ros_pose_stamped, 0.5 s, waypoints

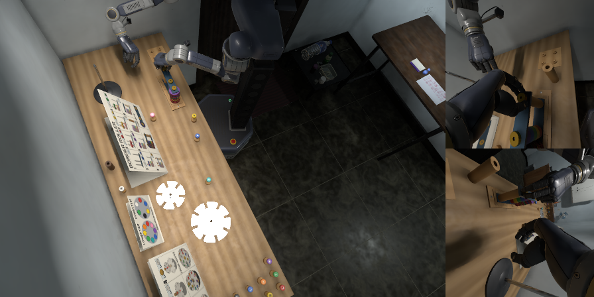R 583 -7 134, 25 43 -86, -86 50 0, 32, tips 15 23 124, 24 70 125, 6 71 126, -10 40 66, -22 39 60. L 400 23 137, 0 0 -100, -83 55 0, 17, tips 16 -31 124, 23 -62 125, 6 -63 126, -10 -43 56, -22 -42 51. Base. Camera 304 948 1393, -14 -34 -93, -99 6 13
right_pose: {position: {x: 0.5834, y: -0.0071, z: 0.1341}, orientation: {x: -0.482, y: 0.837, z: 0.129, w: 0.226}}
right_gripper: {position: 0.0318}
right_thumb: {thumb_x: 0.0155, thumb_y: 0.0235, thumb_z: 0.1244}
right_index: {index_x: 0.0238, index_y: 0.0701, index_z: 0.1252}
right_middle: {middle_x: 0.0059, middle_y: 0.0706, middle_z: 0.1258}
right_ring: {ring_x: -0.0100, ring_y: 0.0398, ring_z: 0.0664}
right_little: {little_x: -0.0216, little_y: 0.0390, little_z: 0.0598}
left_pose: {position: {x: 0.3999, y: 0.0228, z: 0.1374}, orientation: {x: -0.473, y: 0.881, z: 0.001, w: 0.001}}
left_gripper: {position: 0.0166}
left_thumb: {thumb_x: 0.0160, thumb_y: -0.0309, thumb_z: 0.1243}
left_index: {index_x: 0.0233, index_y: -0.0617, index_z: 0.1252}
left_middle: {middle_x: 0.0062, middle_y: -0.0632, middle_z: 0.1258}
left_ring: {ring_x: -0.0099, ring_y: -0.0426, ring_z: 0.0560}
left_little: {little_x: -0.0221, little_y: -0.0416, little_z: 0.0506}
base: {forward: 0.0000, left: 0.0000, turn_left: 0.000}

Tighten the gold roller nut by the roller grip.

right_pose: {position: {x: 0.5834, y: -0.0073, z: 0.1339}, orientation: {x: -0.485, y: 0.836, z: 0.128, w: 0.225}}
right_gripper: {position: 0.0330}
right_thumb: {thumb_x: 0.0155, thumb_y: 0.0226, thumb_z: 0.1244}
right_middle: {middle_x: 0.0059, middle_y: 0.0708, middle_z: 0.1258}
right_little: {little_x: -0.0213, little_y: 0.0391, little_z: 0.0599}
left_pose: {position: {x: 0.4006, y: 0.0240, z: 0.1379}, orientation: {x: -0.259, y: 0.966, z: 0.000, w: 0.000}}
left_gripper: {position: 0.0022}
left_thumb: {thumb_x: 0.0130, thumb_y: -0.0422, thumb_z: 0.1213}
left_index: {index_x: 0.0234, index_y: -0.0589, index_z: 0.1242}
left_middle: {middle_x: 0.0062, middle_y: -0.0563, middle_z: 0.1229}
left_ring: {ring_x: -0.0100, ring_y: -0.0428, ring_z: 0.0559}
left_little: {little_x: -0.0217, little_y: -0.0417, little_z: 0.0504}
base: {forward: -0.0001, left: 0.0003, turn_left: 0.000}
